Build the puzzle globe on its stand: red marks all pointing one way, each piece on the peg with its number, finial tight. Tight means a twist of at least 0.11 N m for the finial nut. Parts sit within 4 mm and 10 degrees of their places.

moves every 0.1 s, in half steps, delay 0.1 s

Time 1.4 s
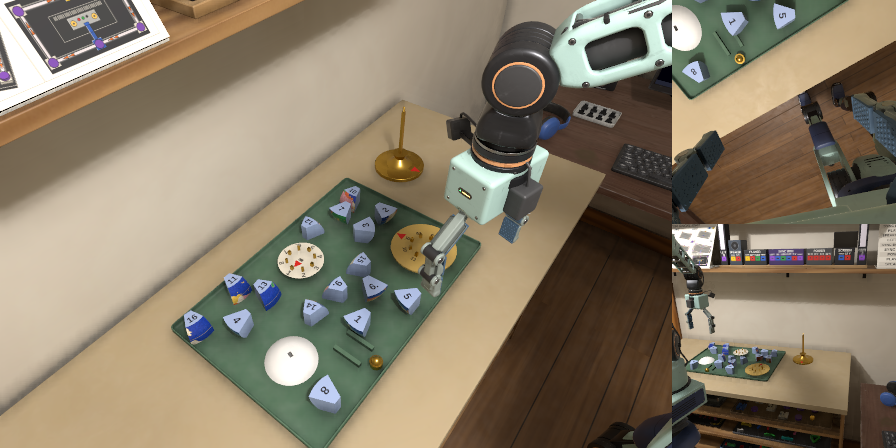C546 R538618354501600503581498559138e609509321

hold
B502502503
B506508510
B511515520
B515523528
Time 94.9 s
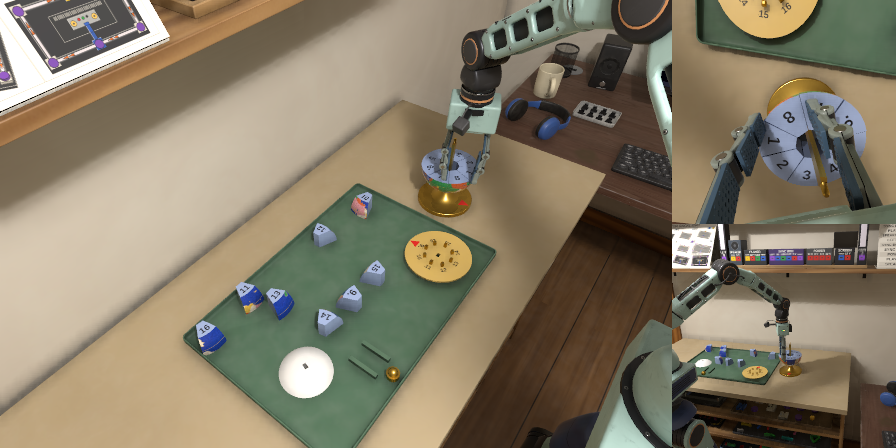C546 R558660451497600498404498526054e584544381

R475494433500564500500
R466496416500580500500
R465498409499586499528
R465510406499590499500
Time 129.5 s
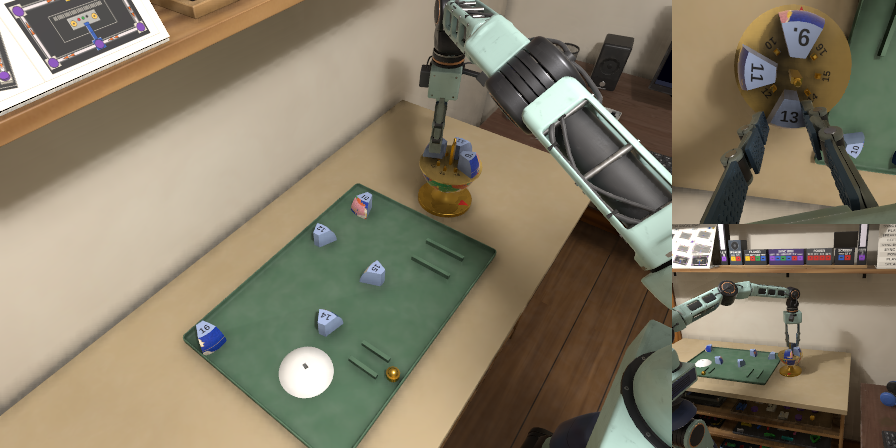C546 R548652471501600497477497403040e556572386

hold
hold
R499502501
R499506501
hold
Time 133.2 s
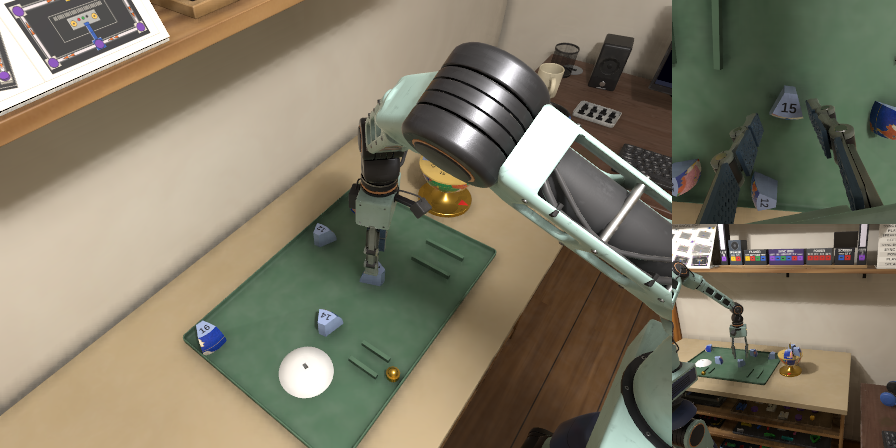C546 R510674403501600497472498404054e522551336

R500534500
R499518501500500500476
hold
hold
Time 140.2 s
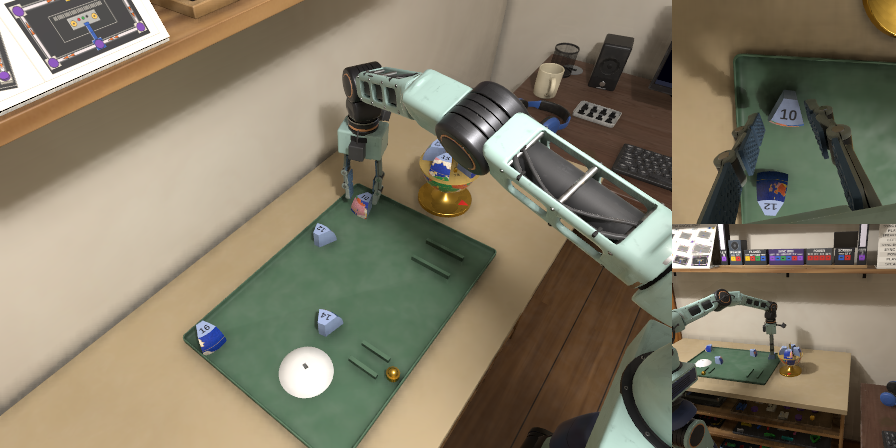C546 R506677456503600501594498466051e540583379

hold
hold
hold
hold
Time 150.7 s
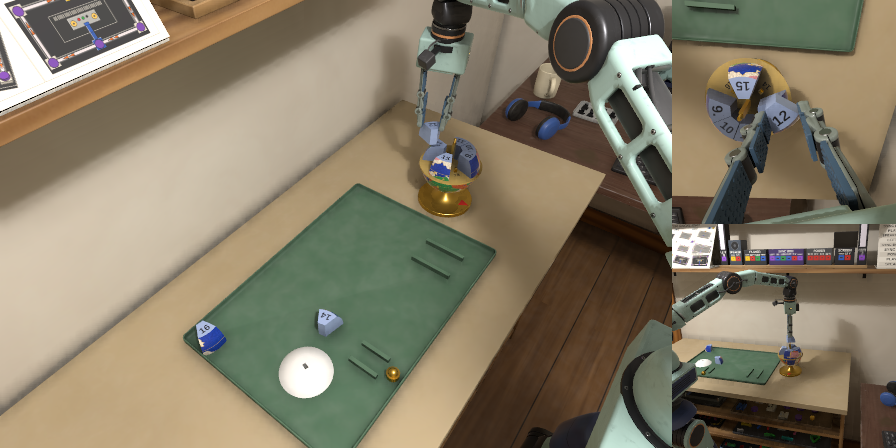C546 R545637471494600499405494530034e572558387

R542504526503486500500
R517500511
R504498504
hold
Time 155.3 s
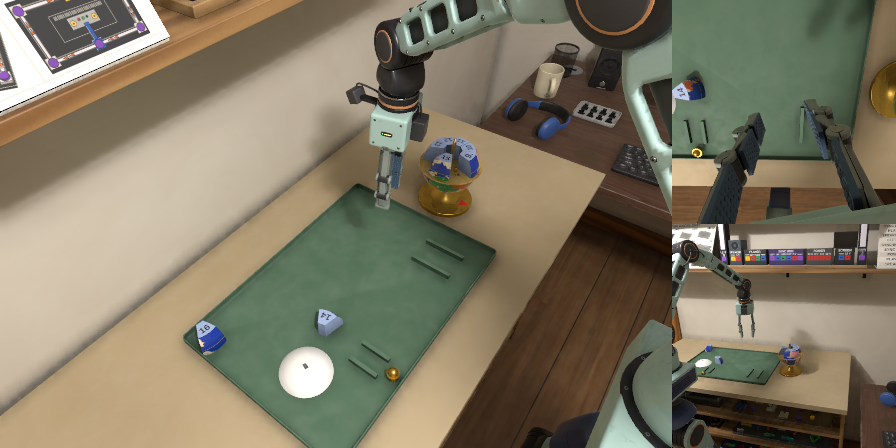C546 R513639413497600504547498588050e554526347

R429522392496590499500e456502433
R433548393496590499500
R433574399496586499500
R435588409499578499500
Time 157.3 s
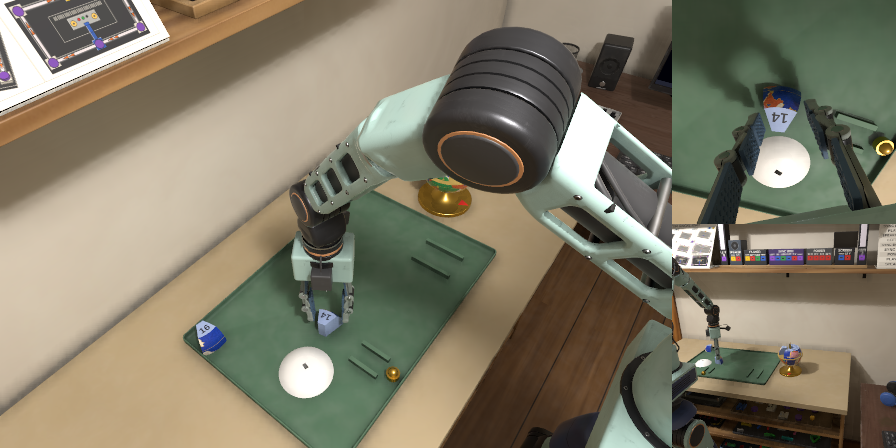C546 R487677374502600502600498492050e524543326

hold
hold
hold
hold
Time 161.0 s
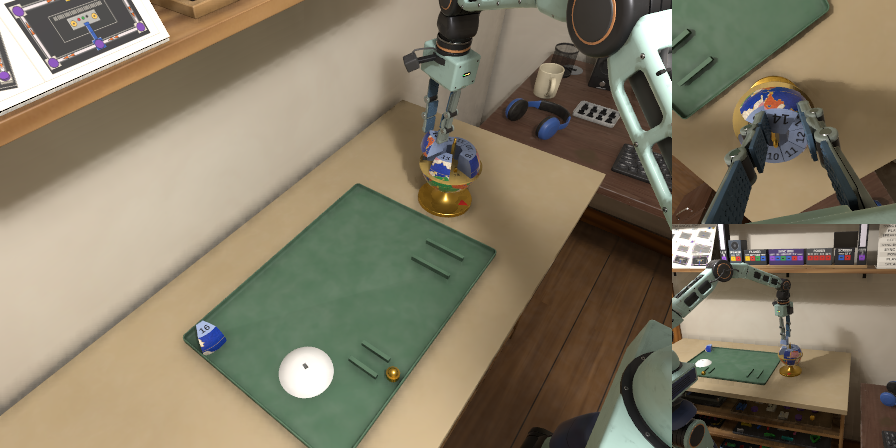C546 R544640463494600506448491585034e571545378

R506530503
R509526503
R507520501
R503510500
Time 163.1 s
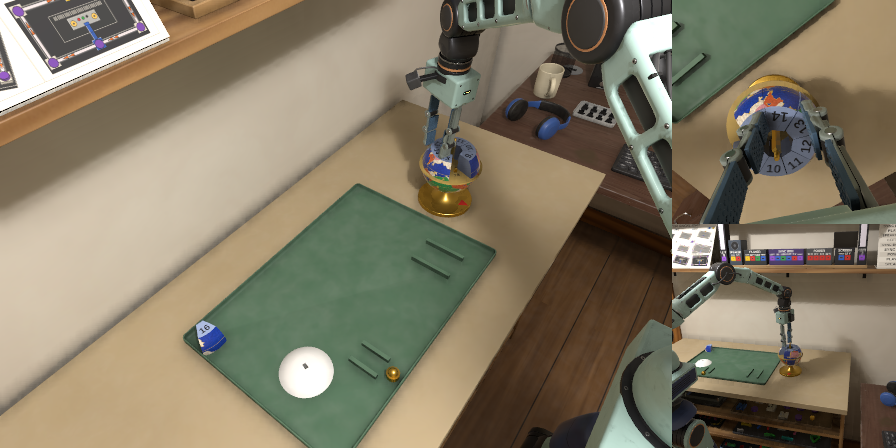C546 R546649464494600506449491585044e571548381

R499498499
R491492492500502500500
R478486482500506500500
R452490460500512500500e470478474
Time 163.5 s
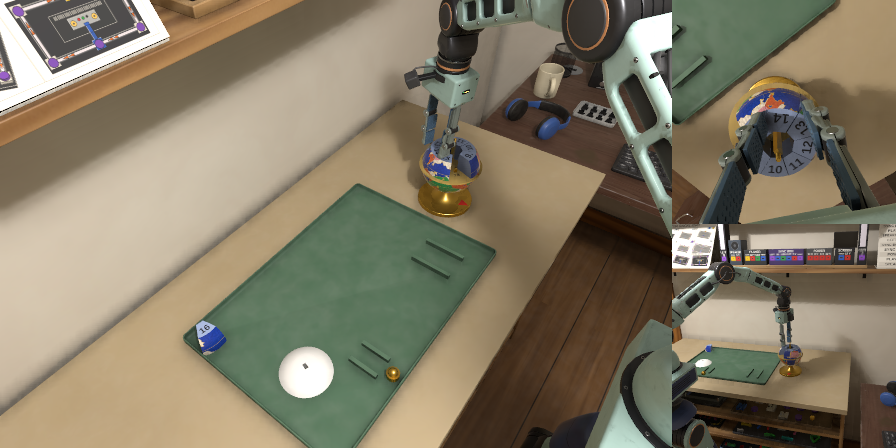C546 R544647463494600507450491586043e571547380

R429498441497518500500e455476463
R410500426497522500500
R403502419497524500500
R396502415497524500500
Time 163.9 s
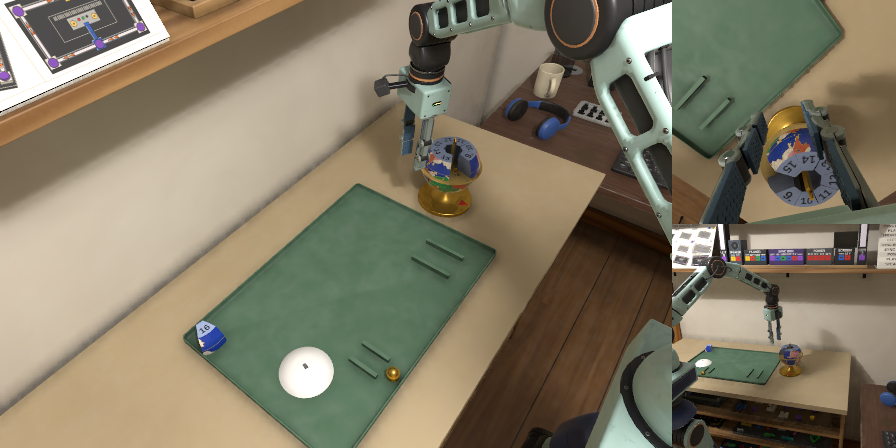C546 R528647450494600506463492592043e562542373

R394500417497524500500
R393500413497524500500
R395500410497524500500
R398500413497524500500
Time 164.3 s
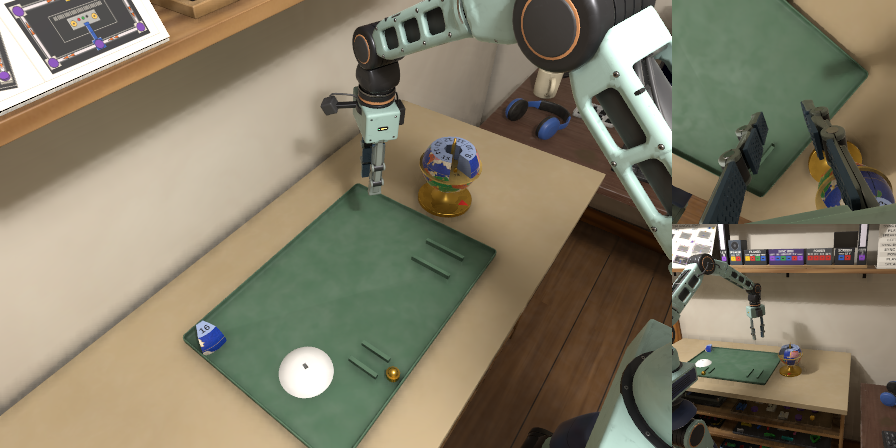C546 R505647431496600506480493598043e551539363

R398500413496526502500
R398500413496526502500
R400500411499524501507e449514449
R401500412500524503500e452514446
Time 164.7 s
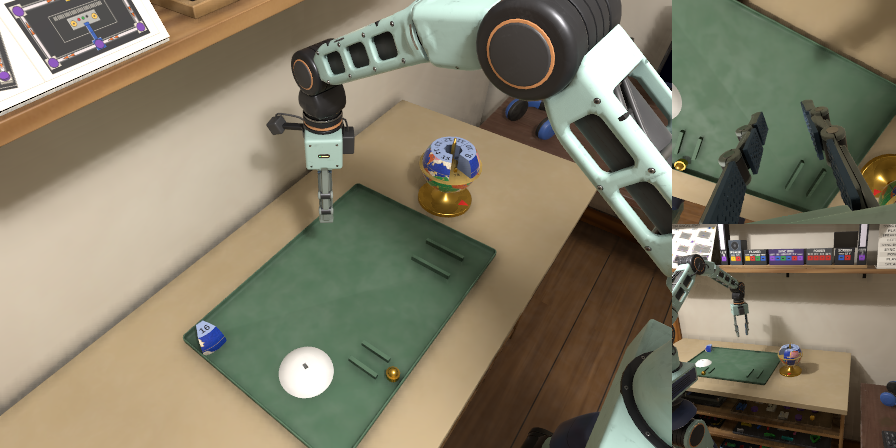C546 R483647413496600505499495600043e540540353

R400500411502524504500
R400500414503524508500
R400502414503524511500
R398500413502524510500
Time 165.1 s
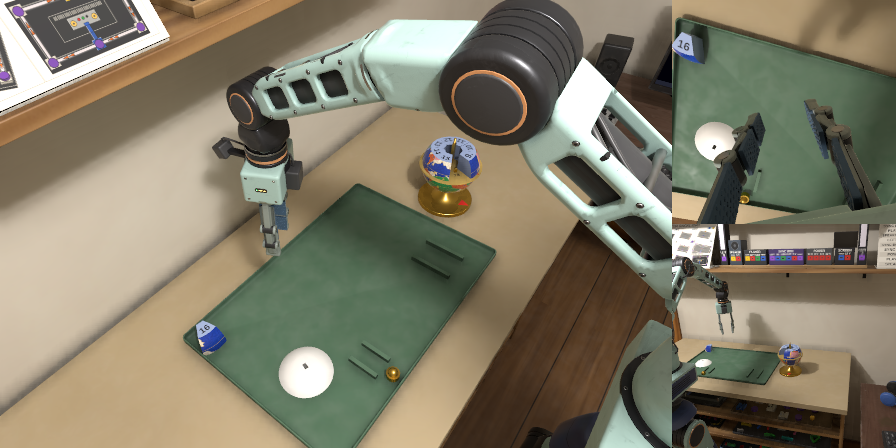C546 R461647394493599508518494598050e530543341

R401506415500524506500
R410526426496522499500
R425544440490518490500
R432558447488516489500
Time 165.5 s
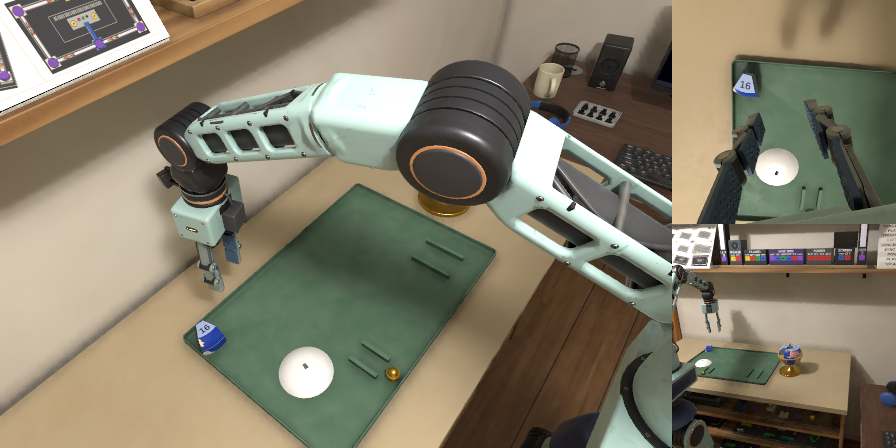C546 R441650377494600507534495594050e520552333

R439576451491514495500
R452586458497512500500
R472572477
R486546492499502501500
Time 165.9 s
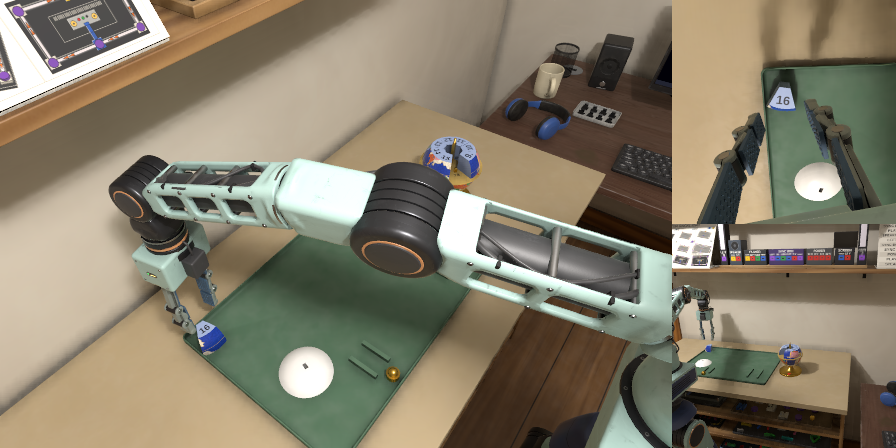C546 R429666367499600503543497590050e510579334

R494520500
hold
hold
hold
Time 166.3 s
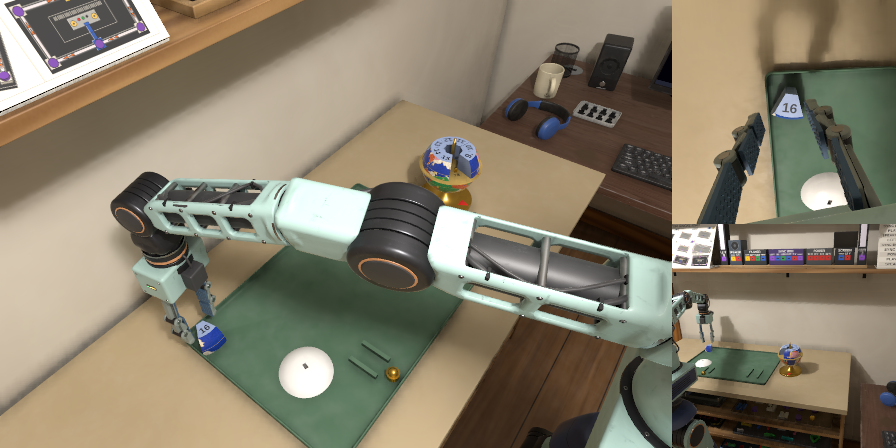C546 R428670367499600503544498590050e509586335

R501510501501502501500
R504520504
R503528503
R501530501
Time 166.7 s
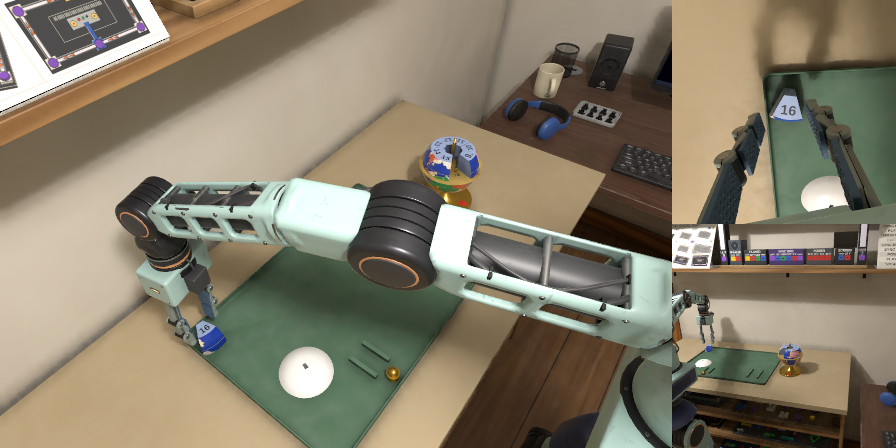C546 R429673367498600503544498590050e509585334

R500522500
R500512500501500501476
hold
R501500499500500500500
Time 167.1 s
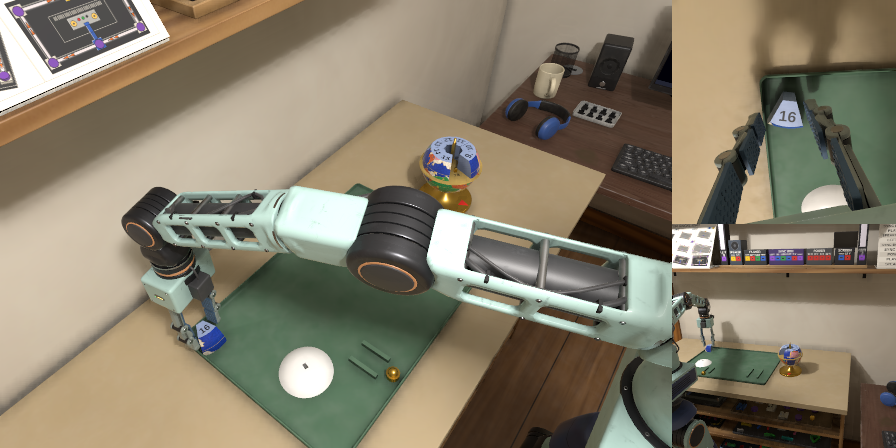C546 R429677367498600504544498590046e509587334

hold
R500502500
hold
R500500500
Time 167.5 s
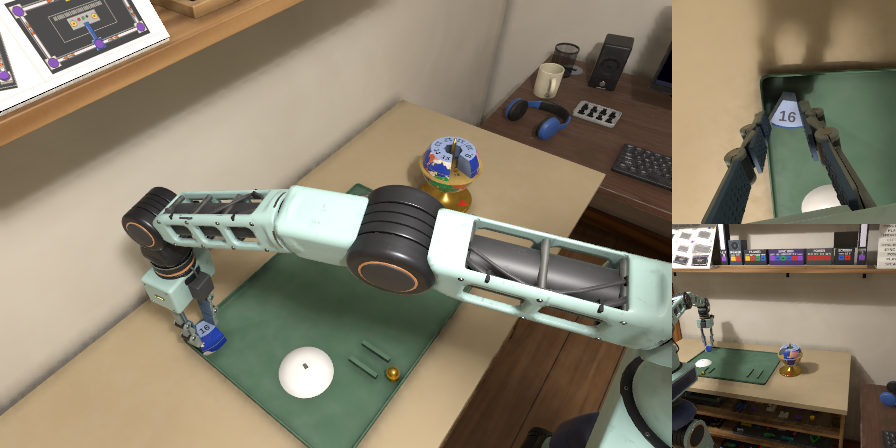C546 R429677367498600504544498590035e509586334

R501484501
R509466505
R532446522500504500500
R558434538500508500490
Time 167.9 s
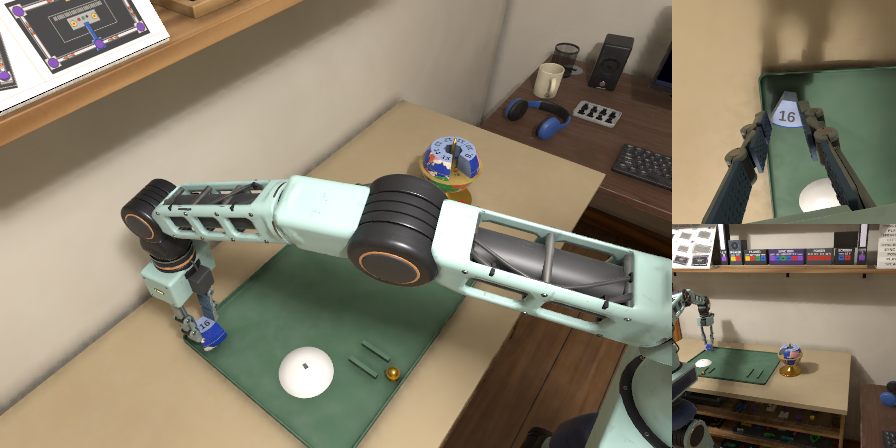C546 R430673368498600504545498589034e510583334

R581428557497510500500e538386506
R595432565499512499500e544396511
R605438572499512499500e551404518
R608440572499512499500
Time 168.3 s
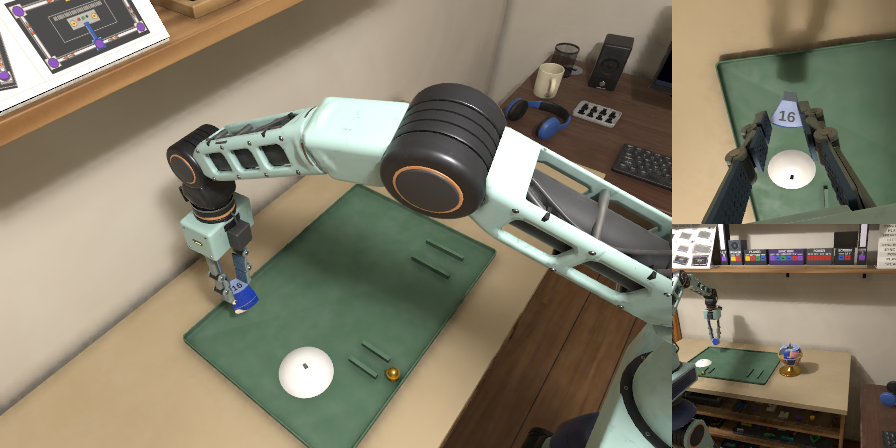C546 R448658380497600503552499586034e518559335

R608440575499514499500
R607438573500514497500
R607440573500512497500
R610446573499512499500
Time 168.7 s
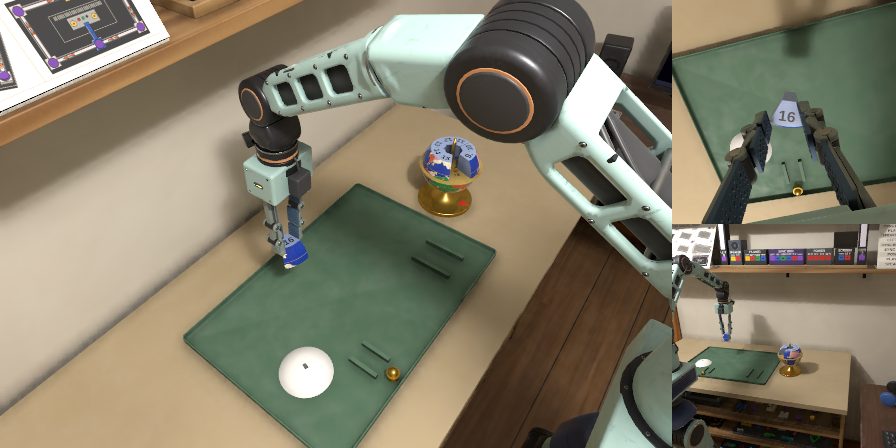C546 R472645396497600503560500580034e531541339

R610466576499514499500
R606486575499514499500
R606496575499514499500
R610498576499514499500
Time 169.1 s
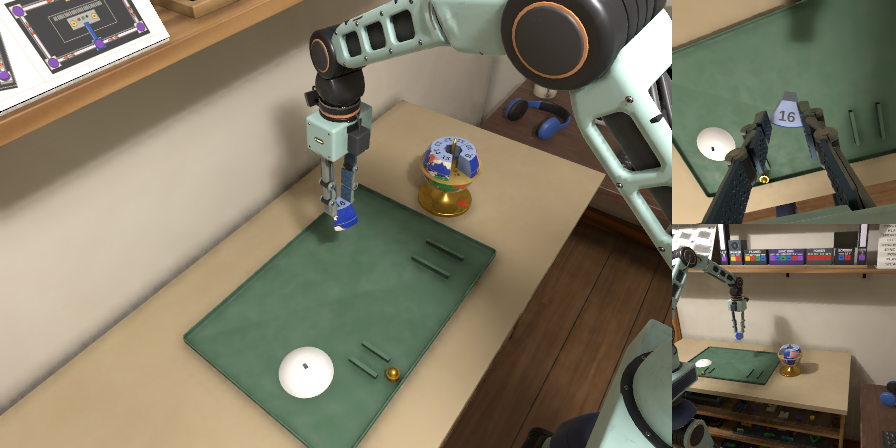C546 R495639412497600502567500574034e542533345

R613498576499514499500
R611498574499514499500e534500534
R607500573500514500500e529506536
R607500576500514500500
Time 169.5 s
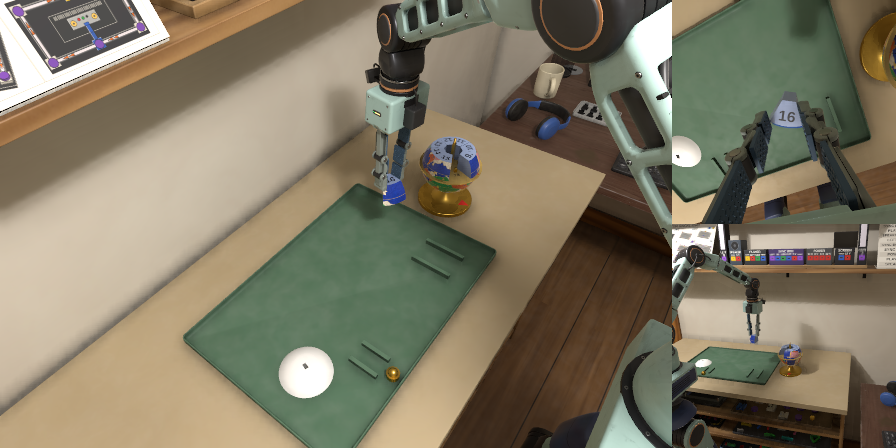C546 R520639428497600501575501566034e551532353

R607498576500512500500
R610498576500512500500
R604502570500514500500
R595502565501512499500
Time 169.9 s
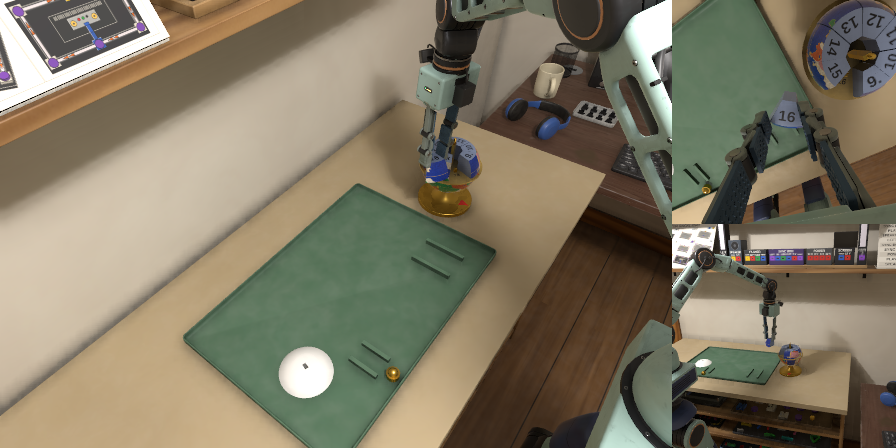C546 R543638444497600501581502558034e559535363

R571502550501508499500
R545498531500506500500
R520498514
R506498505
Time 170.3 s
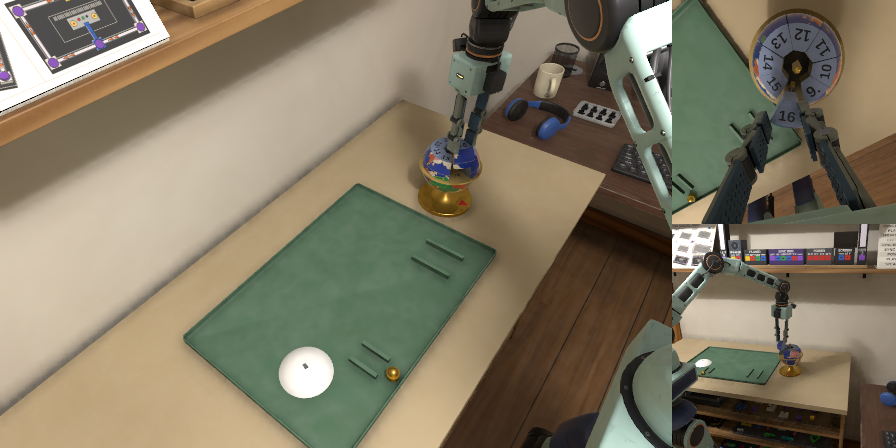C546 R557639453497600501585502553034e565539371

hold
hold
R499508501500504500500
R499516501
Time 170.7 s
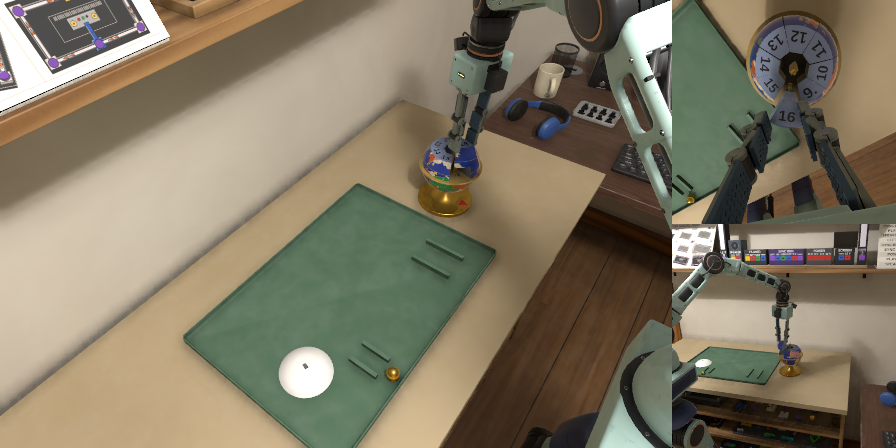C546 R558639454497600501585502553034e565539371

R499524504500504500500
R500528506
R500526506
R499520507
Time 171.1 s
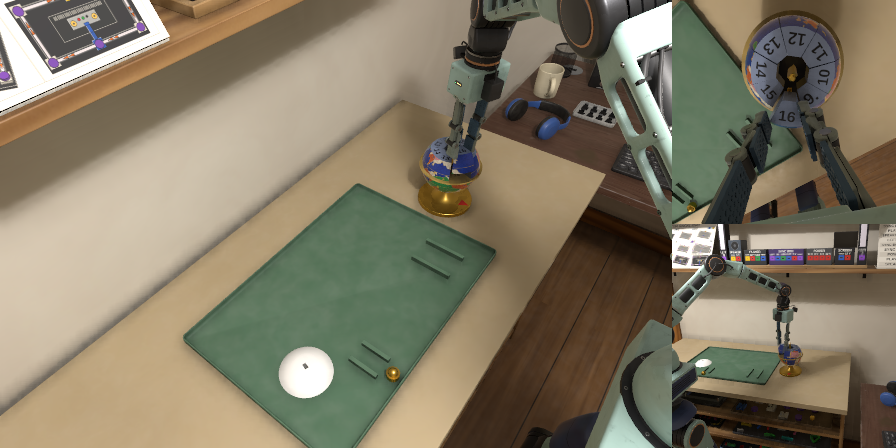C546 R557644454497600501586502551034e565542373

R499510504
hold
hold
hold
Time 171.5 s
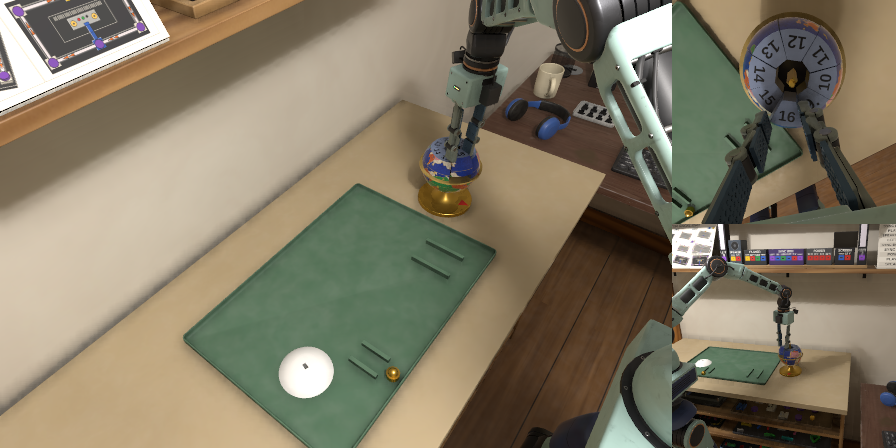C546 R557646455497600501586502551034e565543375

hold
R502502504500498503500
R500504506500496506500
R502508504
R501508501
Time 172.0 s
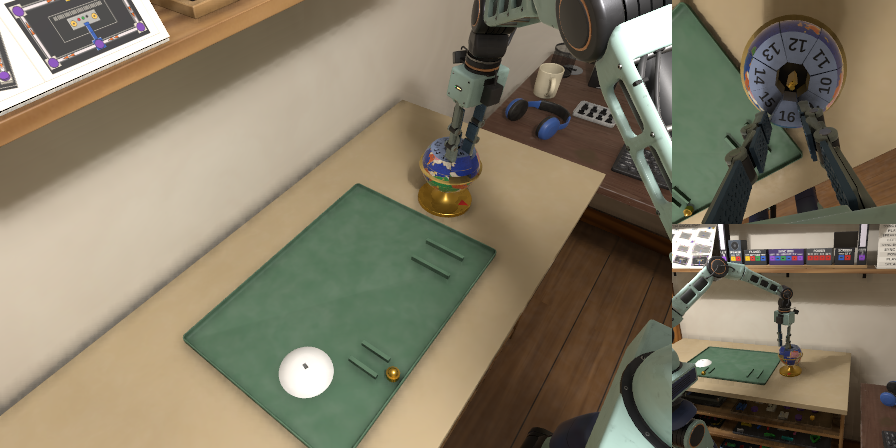C546 R557647456495600501585504552034e566543375

R499508499
R499508499
R500506500
R500502500
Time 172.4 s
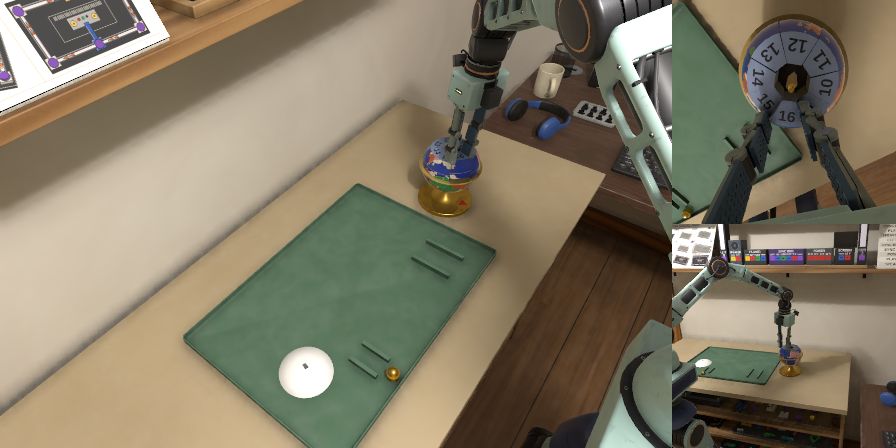C546 R557649456495600501585504552034e566544376

hold
hold
R500500500500500500514
R500500500500500500510
hold
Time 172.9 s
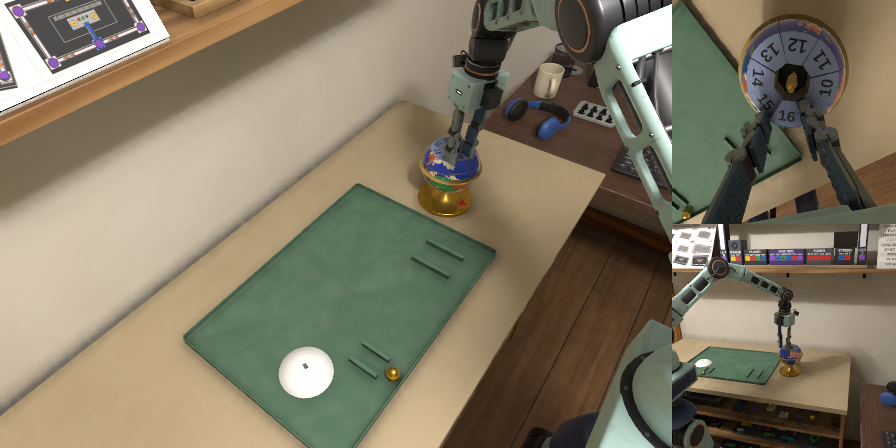C546 R557649456495600501585504552037e566544376

hold
R497496494500498500500
R490488485501494499500
R473488464507486496500
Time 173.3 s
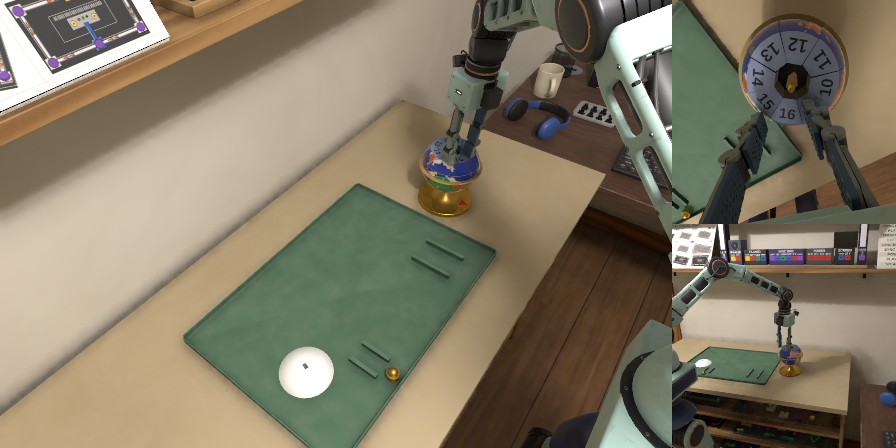C546 R557648456495600501585504553044e566544376

R454496435513474493500
R436500410515464487500e455442414
R425500396516460483500e447446401
R420500392515458481500
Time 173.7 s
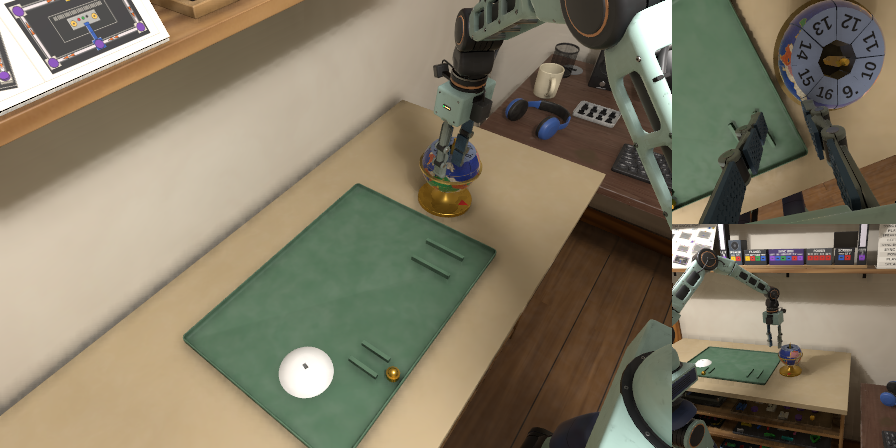C546 R548647443499600508574495567044e560534363

R425498393514458480500
R427496393515458478500
R430496393513458477500
R432496389509458476503
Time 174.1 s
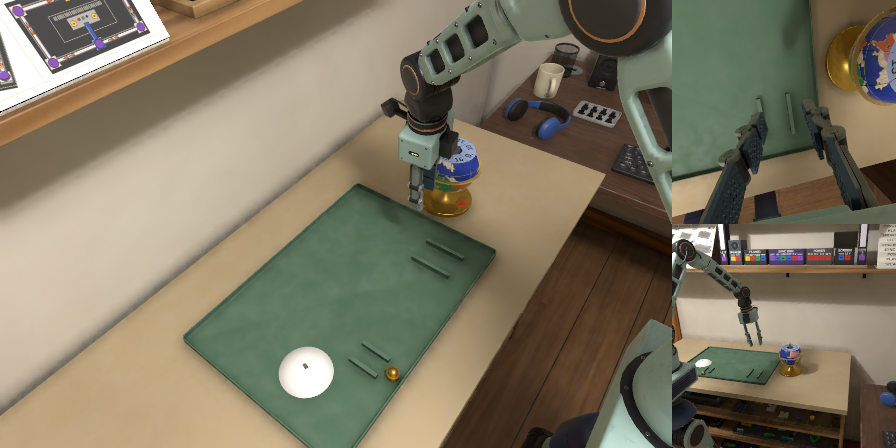C546 R531647420509597522547477585044e551525341

R431496386509460476500
R430500388509460473500
R426504389508460471500e458518414
R423506392506462470500
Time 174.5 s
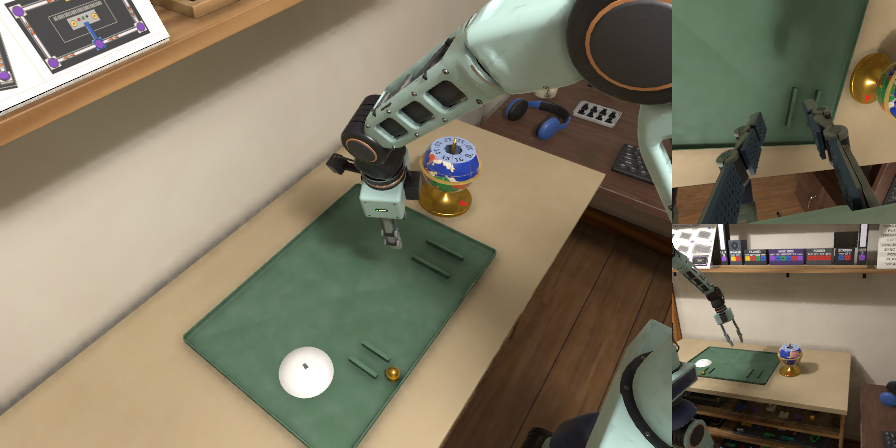C546 R515646395518592534514464592047e544523322

R423506395506462470500
R425518396505464469500
R423540395505464469500
R426562400505466469500
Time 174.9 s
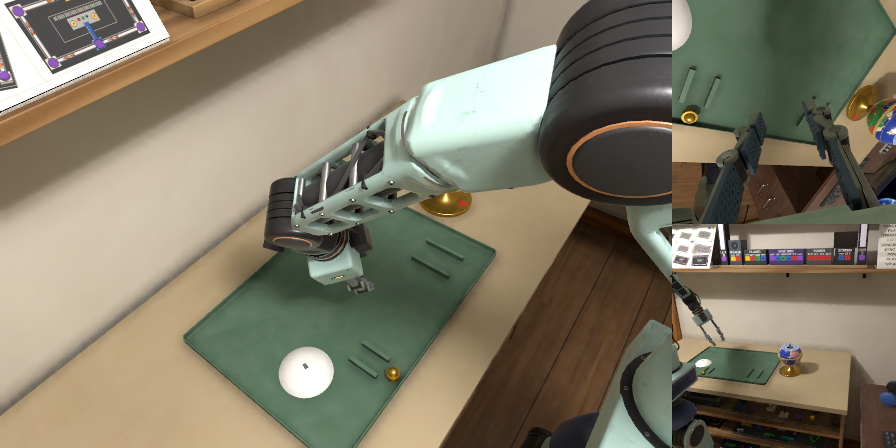C546 R498648372527585545479460589047e534531306

R435580406502470469500
R445592418501474473500
R454598429499478477500
R467584450501484484500
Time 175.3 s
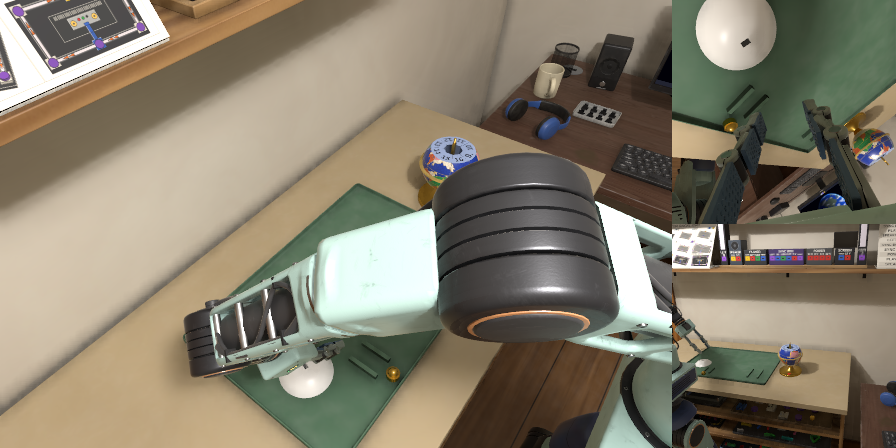C546 R483664352535577554450467580047e519550295

R484562476498492493500e475560482
R494536492e488530492
R499514499499500501500
hold
